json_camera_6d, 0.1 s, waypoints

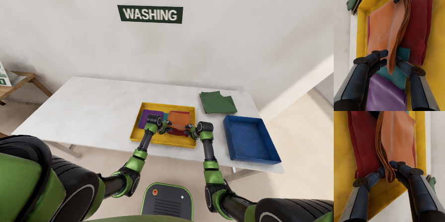R 165 143 926, -28 -13 95, 10 -99 -11, 2, tips 0 -11 147, 12 7 147, -12 8 147. L 19 117 927, 46 -6 88, -9 99 11, 4, tips 0 11 146, 12 -10 147, -12 -10 147. Base. Head 8 52. Camera 861, 0 -61 -79
{"right": {"position": [0.165, 0.143, 0.926], "rotation": [-0.955, -0.060, -0.290, 0.096, -0.989, -0.112], "gripper": 0.002, "thumb": [0.000, -0.011, 0.147], "index": [0.012, 0.007, 0.147], "middle": [-0.012, 0.008, 0.147]}, "left": {"position": [0.019, 0.117, 0.927], "rotation": [0.882, 0.133, -0.452, -0.092, 0.989, 0.112], "gripper": 0.004, "thumb": [0.000, 0.011, 0.146], "index": [0.012, -0.010, 0.147], "middle": [-0.012, -0.010, 0.147]}, "base": [0.000, 0.000, 0.000], "head": [0.140, 0.907]}

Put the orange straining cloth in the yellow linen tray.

{"right": {"position": [0.166, 0.135, 0.926], "rotation": [-0.955, -0.059, -0.291, 0.096, -0.989, -0.116], "gripper": 0.026, "thumb": [0.000, -0.025, 0.145], "index": [0.012, 0.024, 0.147], "middle": [-0.012, 0.024, 0.147]}, "left": {"position": [0.020, 0.108, 0.928], "rotation": [0.882, 0.132, -0.452, -0.092, 0.990, 0.111], "gripper": 0.026, "thumb": [0.000, 0.024, 0.146], "index": [0.012, -0.023, 0.147], "middle": [-0.012, -0.024, 0.147]}, "base": [0.000, 0.000, 0.000], "head": [0.145, 0.906]}
